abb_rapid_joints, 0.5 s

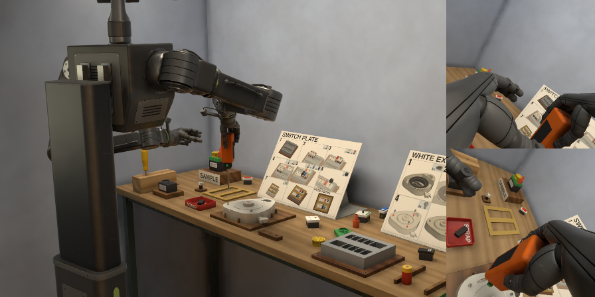R joints 68 18 -82 88 45 -62 45, 559 42 277, -3 0 -100, 87 50 -2, 37, tips 13 19 105, 17 70 108, 3 67 106, -10 67 102, -23 69 92. L joints -3 34 -36 123 -43 -42 145, 487 112 310, 69 -68 -25, -71 -69 -11, 70, tips 12 2 104, 20 -81 105, 5 -81 105, -8 -34 55, -18 -33 50. Torso joints 941. Base. Camera -1007 -1252 669, 75 63 -20, 64 -77 -3
T_ROB_R: MoveAbsJ [67.6,18.2,-82.3,87.7,45.2,-61.7,44.5], vmax, fine, tool0;
T_ROB_R: g_MoveTo 37.3;
T_ROB_R: Set_thumb [12.8,18.5,104.6];
T_ROB_R: Set_index [17.0,70.2,107.5];
T_ROB_R: Set_middle [3.4,66.6,105.9];
T_ROB_R: Set_ring [-10.3,66.8,102.2];
T_ROB_R: Set_little [-23.2,69.1,91.9];
T_ROB_L: MoveAbsJ [-2.6,34.2,-36.2,123.3,-43.4,-42.1,144.7], vmax, fine, tool0;
T_ROB_L: g_MoveTo 70.1;
T_ROB_L: Set_thumb [12.4,1.9,104.2];
T_ROB_L: Set_index [19.7,-80.8,105.2];
T_ROB_L: Set_middle [5.2,-81.0,105.4];
T_ROB_L: Set_ring [-7.9,-33.6,55.1];
T_ROB_L: Set_little [-18.2,-32.9,49.9];
Set_torso [940.6];
Set_base [0.0,0.0,0.0];

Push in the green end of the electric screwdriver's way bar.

T_ROB_R: MoveAbsJ [63.9,16.2,-83.2,86.0,37.7,-62.6,52.7], vmax, fine, tool0;
T_ROB_R: g_MoveTo 22.8;
T_ROB_R: Set_thumb [12.8,46.3,95.3];
T_ROB_R: Set_index [17.0,69.2,107.6];
T_ROB_R: Set_middle [4.2,46.6,99.1];
T_ROB_R: Set_ring [-10.0,63.8,101.9];
T_ROB_R: Set_little [-23.2,69.9,91.9];
T_ROB_L: MoveAbsJ [-3.4,35.9,-35.4,124.9,-40.5,-42.6,145.1], vmax, fine, tool0;
T_ROB_L: g_MoveTo 70.7;
T_ROB_L: Set_thumb [12.4,2.1,104.2];
T_ROB_L: Set_index [19.7,-80.9,105.1];
T_ROB_L: Set_middle [5.2,-81.3,104.9];
T_ROB_L: Set_ring [-7.9,-33.6,54.5];
T_ROB_L: Set_little [-18.1,-32.9,50.0];
Set_base [0.1,0.0,0.0];
